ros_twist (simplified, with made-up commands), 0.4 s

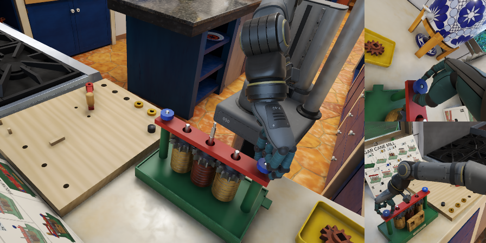R 503 205 164, 0 0 -100, 57 82 0, 20, tips 11 16 104, 15 60 105, 5 38 55. Base. Camera 846 267 471, -63 -48 -61, -67 74 11

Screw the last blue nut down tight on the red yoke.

twist: {linear: {x: 0.000, y: 0.000, z: 0.000}, angular: {x: 0.00, y: 0.00, z: 0.00}}
gripper: {position: 0.006}
thumb: {thumb_x: -0.015, thumb_y: 0.027, thumb_z: 0.000}
index: {index_x: 0.017, index_y: -0.026, index_z: -0.001}
middle: {middle_x: 0.000, middle_y: 0.000, middle_z: 0.002}
cmd_vel: {linear: {x: 0.000, y: 0.000}, angular: {z: 0.000}}
